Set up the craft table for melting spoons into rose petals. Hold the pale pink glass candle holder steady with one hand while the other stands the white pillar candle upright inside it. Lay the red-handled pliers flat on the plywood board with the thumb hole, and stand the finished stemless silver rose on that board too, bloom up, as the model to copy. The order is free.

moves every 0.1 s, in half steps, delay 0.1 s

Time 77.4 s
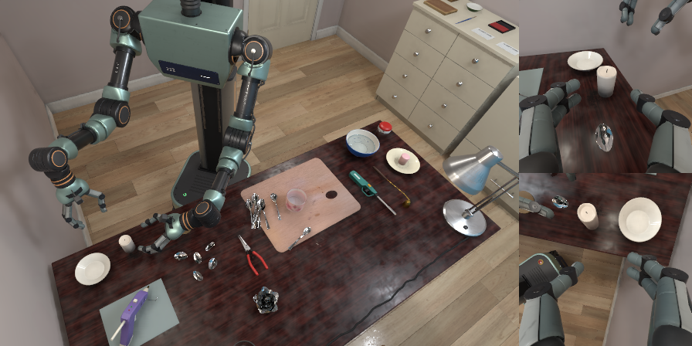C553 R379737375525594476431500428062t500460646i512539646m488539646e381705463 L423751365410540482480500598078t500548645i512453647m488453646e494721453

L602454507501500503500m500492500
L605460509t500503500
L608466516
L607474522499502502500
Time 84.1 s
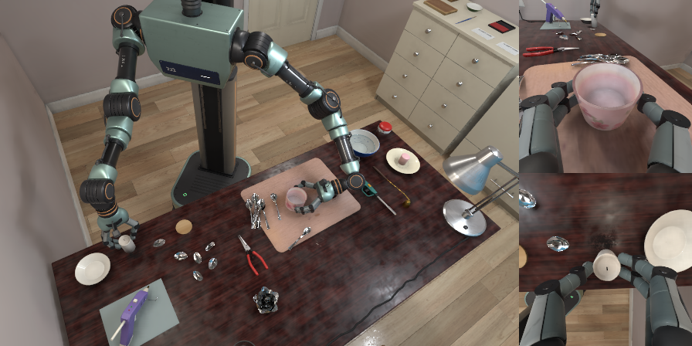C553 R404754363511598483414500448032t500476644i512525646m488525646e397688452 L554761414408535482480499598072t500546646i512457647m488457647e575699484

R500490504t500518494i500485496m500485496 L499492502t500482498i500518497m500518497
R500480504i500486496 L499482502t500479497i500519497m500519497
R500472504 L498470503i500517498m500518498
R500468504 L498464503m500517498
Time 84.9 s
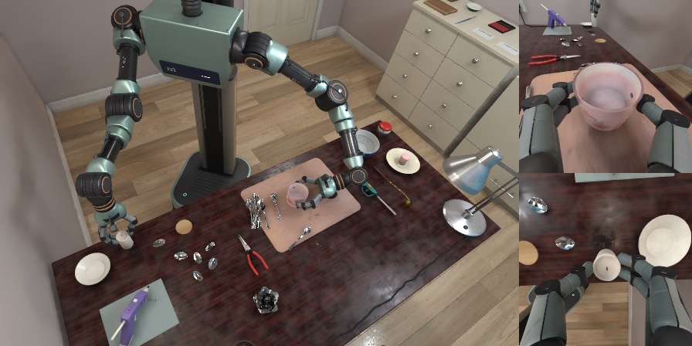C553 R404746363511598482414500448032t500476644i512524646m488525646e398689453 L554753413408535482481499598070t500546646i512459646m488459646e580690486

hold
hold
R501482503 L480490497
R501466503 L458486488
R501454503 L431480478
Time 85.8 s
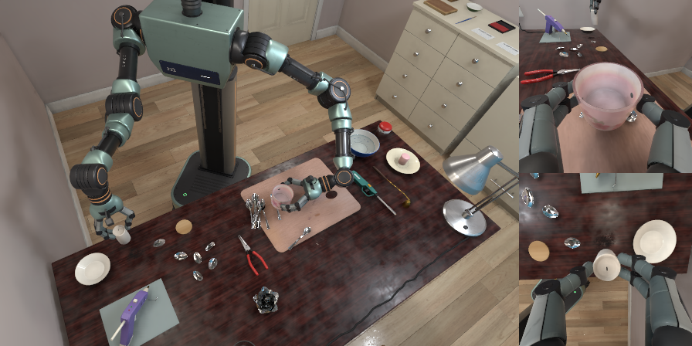C553 R404735363511598482414500448032t500476644i512524646m488525646e399688452 L536749407408535482480499598069t500546646i512459646m488459646e581687486

R500464504 L397484464
R500478504 L395488465500498500500
L395490465
L396492466499498497500
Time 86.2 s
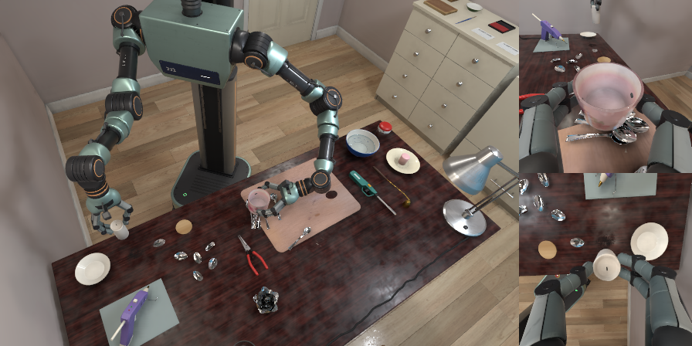C553 R405728363511598482414500448032t500476644i512524646m488525646e399686452 L514746399408534481480499598069t500546646i512459646m488459646e575699485

L396494463
L395496465
L396498466500498500500
L396498466
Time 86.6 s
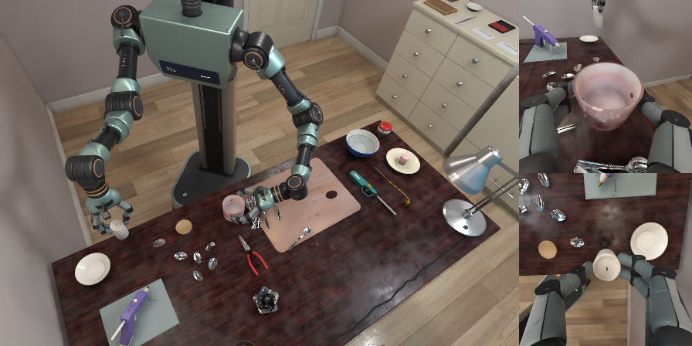C553 R405728363511598483414500448032t500476644i512524646m488525646e399686452 L492746391408535481479499598069t500546646i512459646m488459646e559715480

L396500466500498500500
L398502467
L396504466501498498500
L395506465
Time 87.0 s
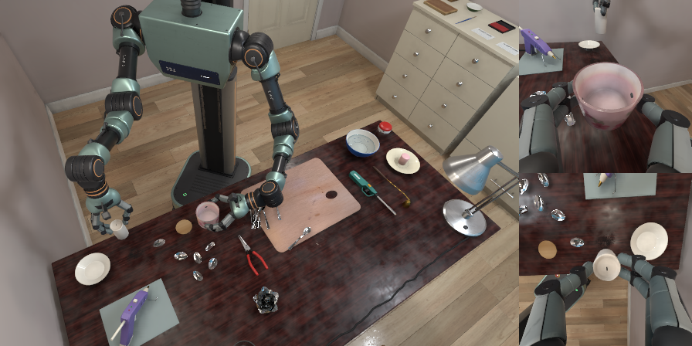C553 R405728363511598483414500448032t500476644i512524646m488525646e399686452 L472747384409535480478499598069t500546646i512459646m488459646e538726473

L396508466499498497500
L398512467
L400514468498498499500
L402516467500498500500
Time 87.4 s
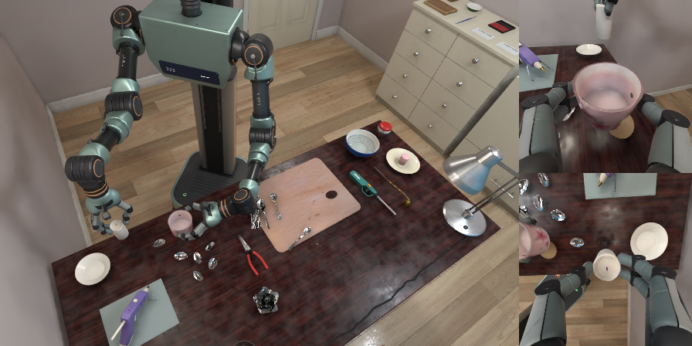C553 R405728363511598483414500448032t500476644i512524646m488525646e399686452 L447749375409536479477499597069t500546646i512459646m488459646e516729466

L409516469
L429512477
L450510485
L477504495
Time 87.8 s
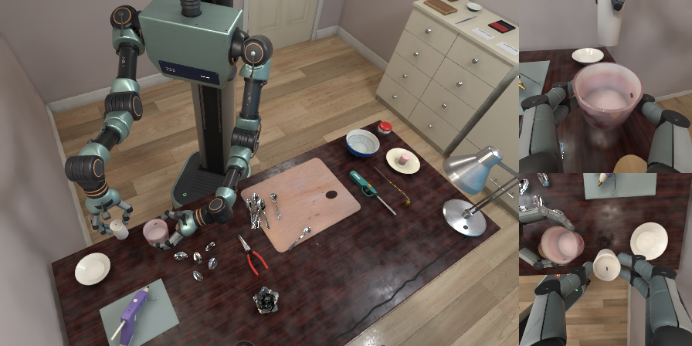C553 R405728363511598483414500448032t500476644i512524646m488525646e399687452 L429753368409536479477498597069t500546646i512459646m488459646e500725458

L493498500498498499500
hold
hold
hold
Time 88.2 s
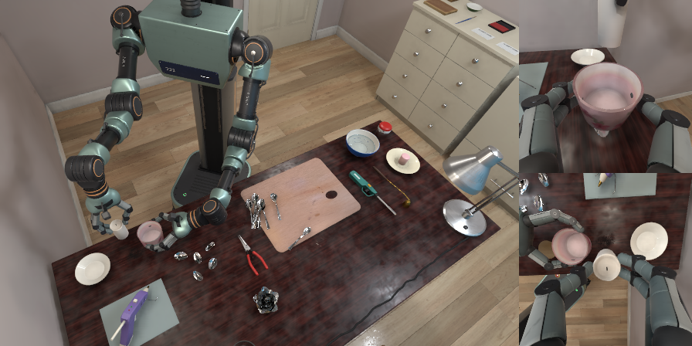C553 R405728363511598483414500448032t500476644i512524646m488525646e399687452 L426754367410536478476499597069t500546646i512459646m488459646e498725457

hold
L502498501
hold
L502498501
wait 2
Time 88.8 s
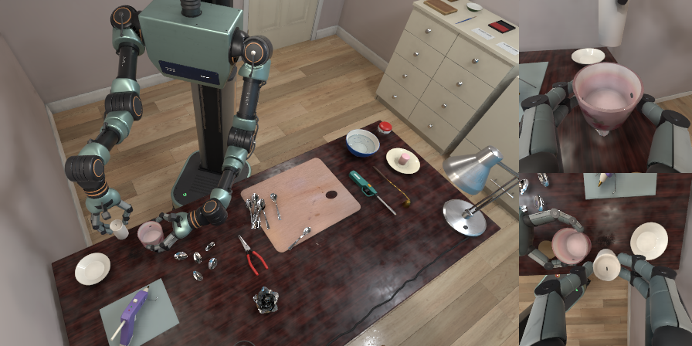C553 R405728363511598483414500448032t500476644i512524646m488525646e399687452 L426755367410536478476499597069t500546646i512459646m488459646e498725457

L501496503
L491498499
L474502496
L457504494
L447508491
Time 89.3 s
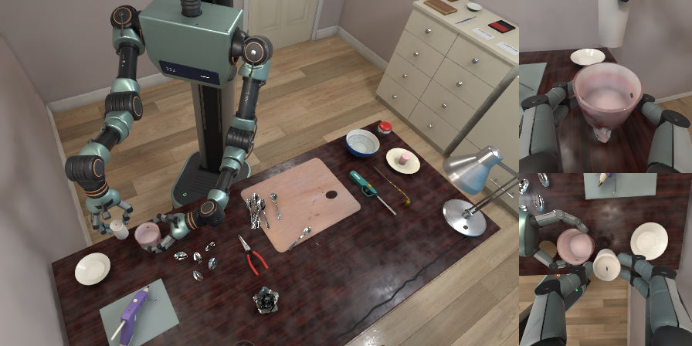C553 R405728363511598483414500448032t500476644i512524646m488525646e399687452 L422755366410536478476499597069t500546646i512459646m488459646e496724456

L441512489
L442512487
L451514491
L467514496
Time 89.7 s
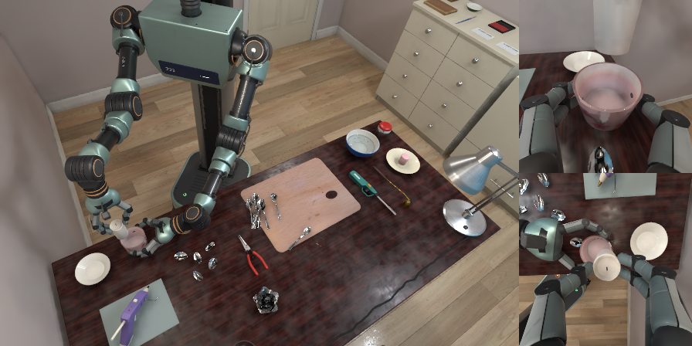C553 R405728363511598483414500448032t500476644i512524646m488525646e399687452 L410759363409536478476499597069t500546646i512459646m488459646e489718450

L479516499
L484514499
L488510500
hold
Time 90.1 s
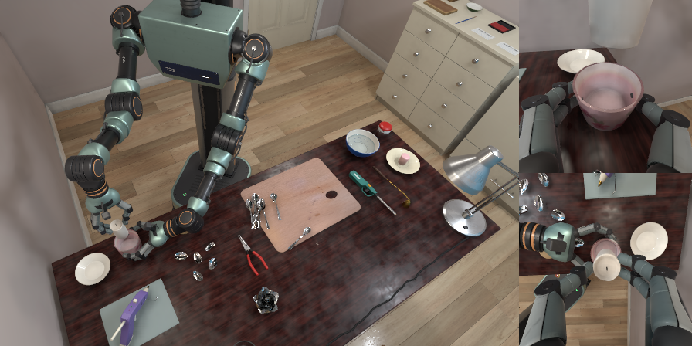C553 R405728363511598483414500448032t500476644i512524646m488525646e399687452 L405762362409536478476499597069t500546646i512459646m488459646e485713445

hold
R499498502
hold
hold
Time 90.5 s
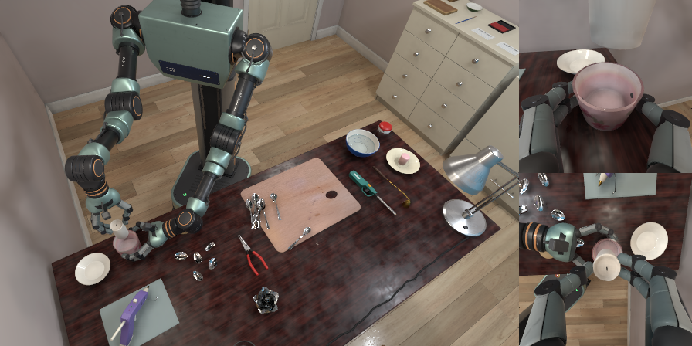C553 R405728363511598483414500448032t500476644i512524646m488525646e399686452 L405762362409536478476499597069t500546646i512459646m488459646e485711444

R499514502
R499532502
R499546502
R499550502
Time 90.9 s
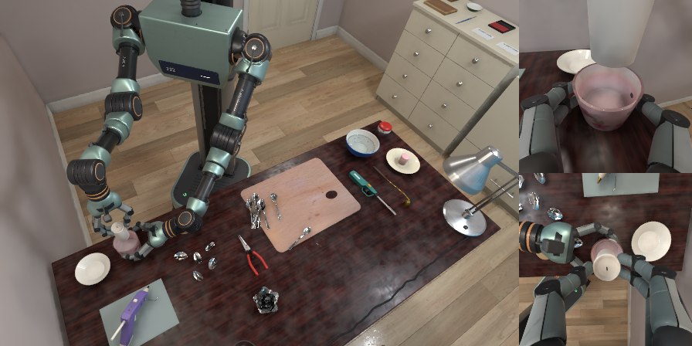C553 R405732363511598483414500448032t500476644i512524646m488525646e399687452 L405762362409536478476499597069t500546646i512459646m488459646e485711444

R499552502
R501548503t500517494m500484495
R501544503
R500540504
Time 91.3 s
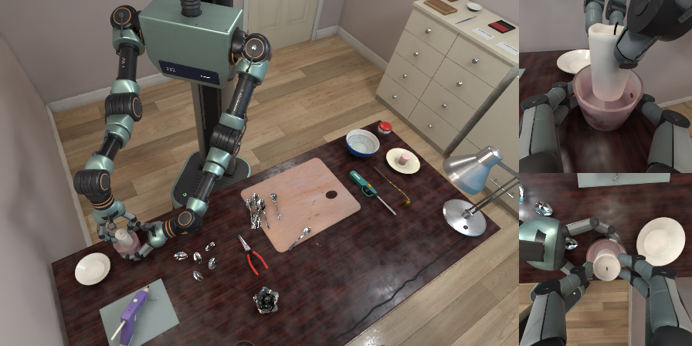C553 R405744363511598483414500448032t500476644i512524646m488525646e398689453 L405762362409536478476499597069t500546646i512459646m488459646e484711444

R500532504
R500524504
R501516503
R501514503
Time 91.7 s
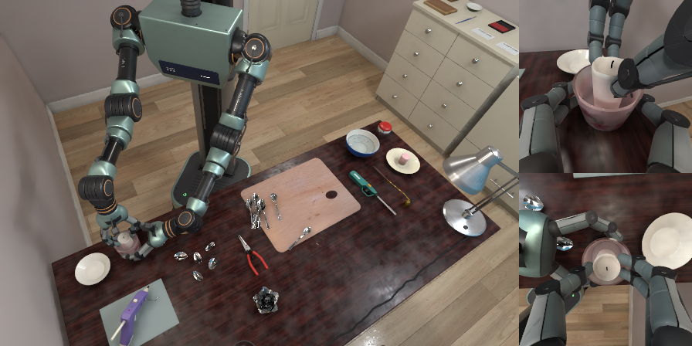C553 R404751363511598483414500448032t500476644i512524646m488525646e398689453 L405762362409536478476499597069t500546646i512459646m488459646e484711444

R501506503
hold
hold
R500498504t500513496i500490497m500488496
Rt500504499i500496499m500496499
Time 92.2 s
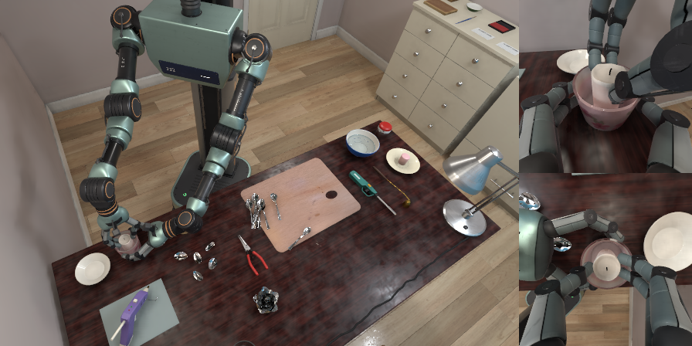C553 R405752363511598483414500448032t500476644i512524646m488525646e398689453 L405762362409536478476499597069t500546646i512459646m488459646e484711444

Rt500499500i500501500m500501500
Rt500498500i500502500m500502500
Rt500498500i500504500m500504500
Rt500496500i500504500m500505500
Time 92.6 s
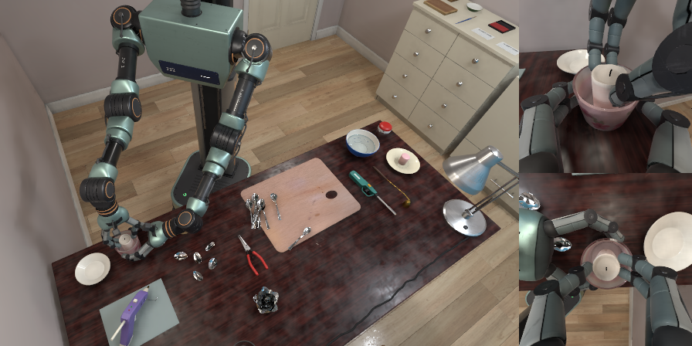C553 R405753363511598482414500448035t500474645i512526646m488525646e398689453 L405762362409536478476499597069t500546646i512459646m488459646e484711444

Rt500494500i500505500m500507500
Rt500492501m500508501
Rt500491501m500510501
Rt500491501m500510501
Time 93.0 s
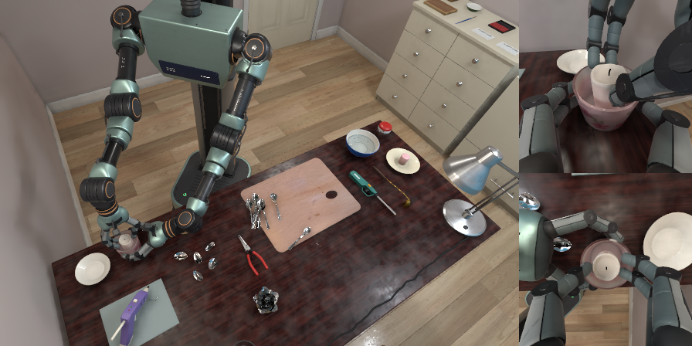C553 R405752362511598482414500448039t500472644i512531646m488527645e398689453 L405762362409536478476499597069t500546646i512459646m488459646e484711444

R500500504t500488501i500503500m500513501
R499488506t500486501i500504500m500514501
R499470506t500485501m500515501
R500452504t500487501m500515501
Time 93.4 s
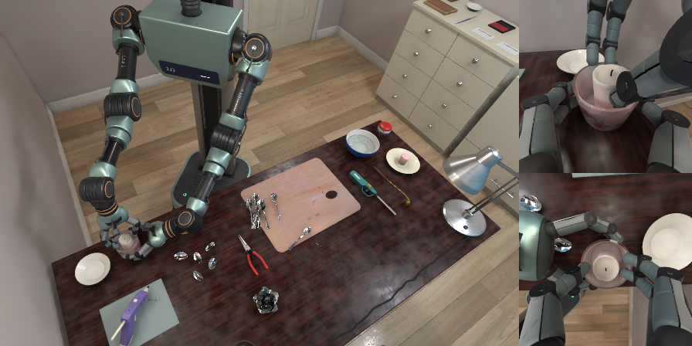C553 R405751362511598482414500448047t500468645i512533646m488530646e398689453 L405762362409536478476499597069t500546646i512459646m488459646e484711444

R499436502t500496500i500506500m500509500
R486422500497500498500t500493500i500513501m500508500
R465414499492500495500t500495500m500504500
R440422505483500489500i500508500
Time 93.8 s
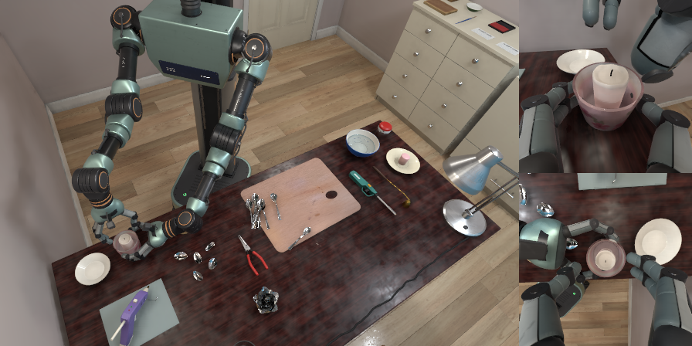C553 R403739362511598481414500448071t500455646i512540646m488546647e398689453 L405762362409536478476499597069t500546646i512459646m488459646e484711444

R421430514476500485500
R422438531473500483500
R429436545471500482500
R441434560469500481500 L508486505
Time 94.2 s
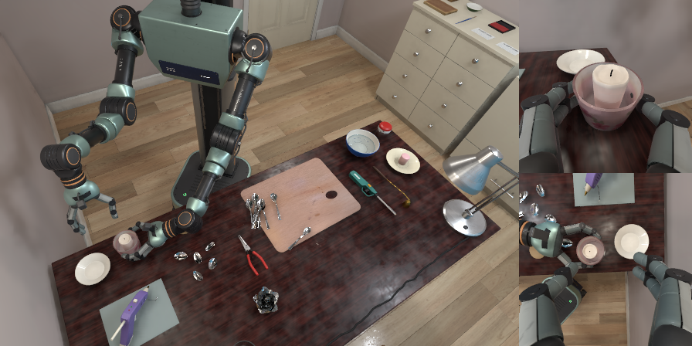C553 R389723364520592466414500448079t500451646i512548647m488548647e389698458 L405762362409536478476499597069t500546646i512459646m488459646e484711444

R449432570469500481500 L515468507
R467438576473500483500 L524452510
R481444580475500484500 L536450513
R494458570480500487500 L560460521
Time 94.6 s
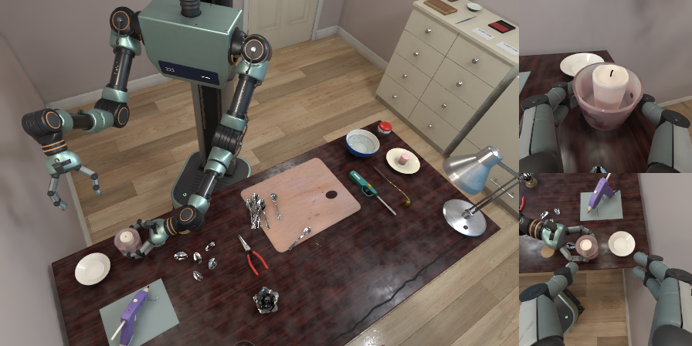C553 R379709378531579447414500449080t500451646i512548647m488548647e376711470 L408758362410537478476499597069t500546646i512459646m488459646e486716449

R502470550487498490500 L582470527
R505486526 L597480534
L606484538501502503500
L606484538
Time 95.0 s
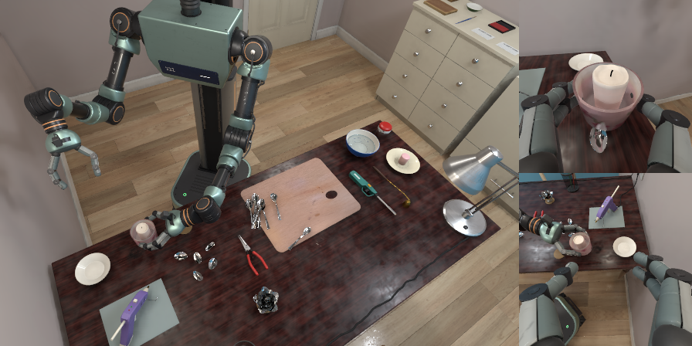C553 R378703388536571440414500448080t500451646i512548647m488548647e369717479 L420752367410537477475499597069t500546646i512459646m488459646e496725458

L606484538
L604486537500502500500
L606488538
L606488538499502502500
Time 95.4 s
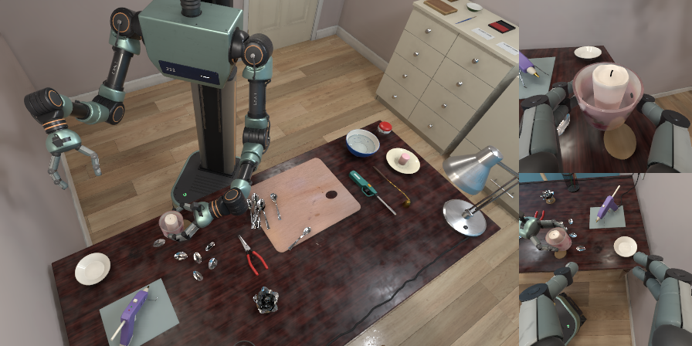C553 R378703388537571440415500448080t500451646i512548647m488548647e368716479 L446749376409537478476499597069t500546646i512459646m488459646e515730467

L606488538
L606490538499502502500
L608494539
L606496538500502500500
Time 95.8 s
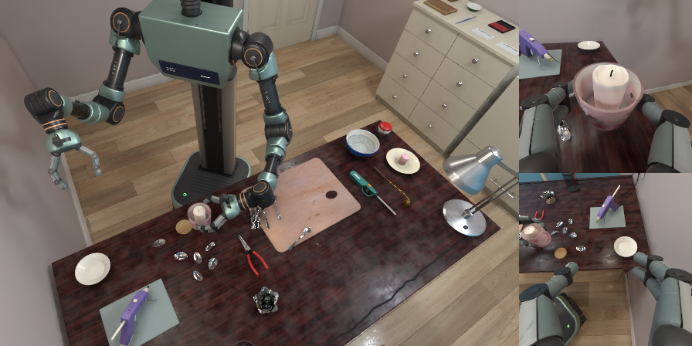C553 R378703388537571440415501448080t500451646i512548647m488548647e368716479 L468747384409536479477499597069t500546646i512459646m488459646e538727474

L608496539500502500500
L608498539
L606500538
L606502538
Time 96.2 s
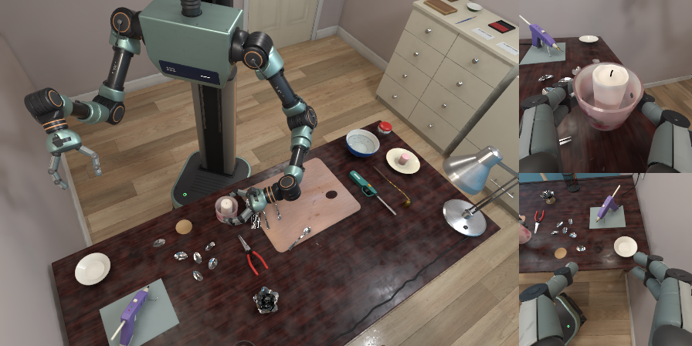C553 R379703388537571440415500448080t500451646i512548647m488548647e368716479 L491747391409536480478499598069t500546646i512459646m488459646e560715481

L606502538499502502500
L603504538
L605506539502502501500
L607506541502502501500
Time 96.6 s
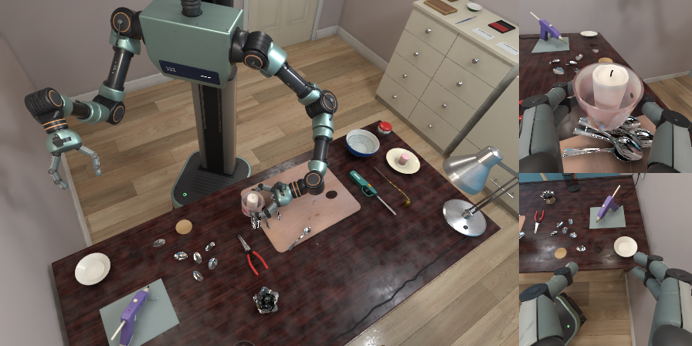C553 R379703388537571440415500448080t500451646i512548647m488548647e368716479 L514748399409536480479500598069t500546646i512459646m488459646e575699485

L602504540
L605506539
L602506537500502500500
L594512535
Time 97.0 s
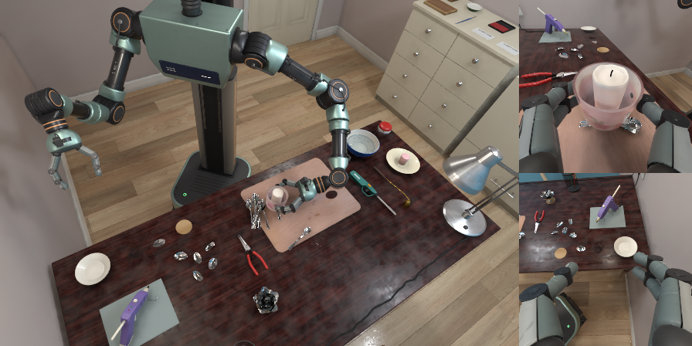C553 R379703388537571440415500448080t500451646i512548647m488548647e368716479 L536750407408535481480499598069t500546646i512459646m488459646e581688486

L579520533500502500500
L549534523
L519544512
L500540504
